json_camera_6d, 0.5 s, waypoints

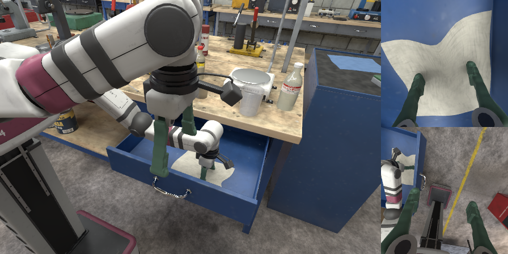R -26 35 377, -3 80 59, -41 53 -74, 100. L 64 187 822, -2 81 59, -41 53 -74, 90. Camera 1379, 3 -80 -59
{"right": {"position": [-0.026, 0.035, 0.377], "rotation": [0.913, 0.261, -0.314, -0.408, 0.534, -0.740], "gripper": 0.100}, "left": {"position": [0.064, 0.187, 0.822], "rotation": [0.911, 0.259, -0.319, -0.411, 0.532, -0.741], "gripper": 0.090}}

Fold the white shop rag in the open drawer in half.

{"right": {"position": [-0.026, 0.036, 0.378], "rotation": [0.913, 0.261, -0.313, -0.407, 0.534, -0.741], "gripper": 0.100}, "left": {"position": [0.062, 0.197, 0.828], "rotation": [0.911, 0.267, -0.313, -0.409, 0.511, -0.756], "gripper": 0.073}}
